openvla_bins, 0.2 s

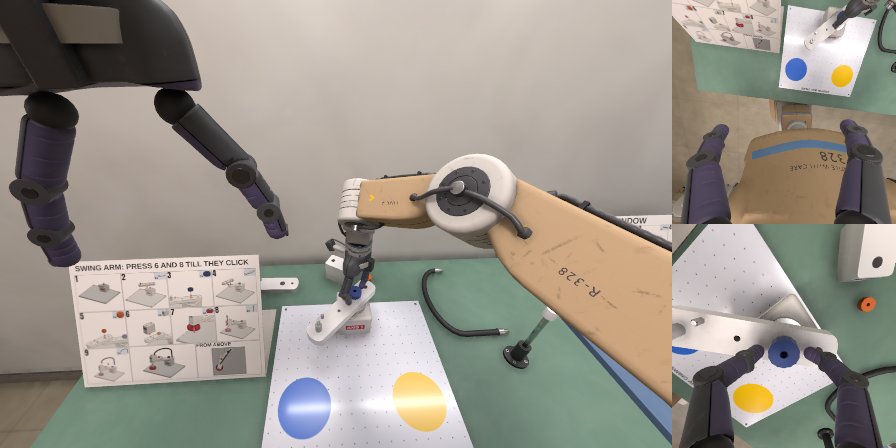R 50 176 655, 0 82 58, 59 -47 66, 46, tips 0 -31 146, 0 31 147. L -121 8 191, 0 82 58, 98 -13 18, 126, tips 0 75 146, 0 -74 147. Base. Camera 663, 0 -81 -58

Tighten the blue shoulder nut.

127 128 128 128 128 128 93 128 128 128 128 128 128 128 128 128 128 128 128 255 128 128 128 128 128 128 128 128 128
